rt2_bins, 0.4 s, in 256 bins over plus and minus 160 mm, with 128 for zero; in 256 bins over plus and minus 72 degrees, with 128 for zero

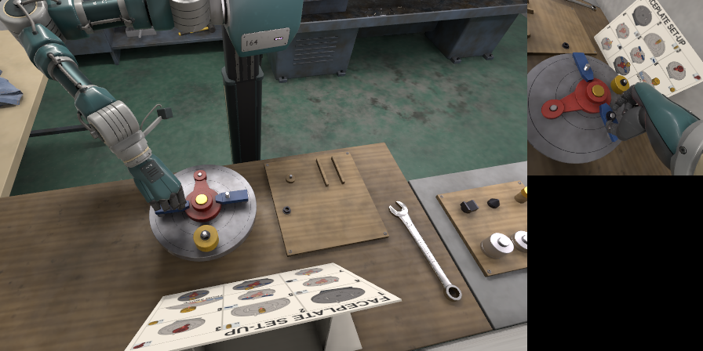R 430 -312 109, -1 0 -100, 87 49 -1, 13, tips 15 27 124, 15 67 125, 6 43 70, -10 41 62, -22 40 56. Base. Camera 840 -230 734, -55 19 -82, 30 95 2

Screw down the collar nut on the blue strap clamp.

0 128 128 128 128 128 189 220 128 128 128 128 128 128 128 128 130 128 128 130 128 128 129 128 128 128
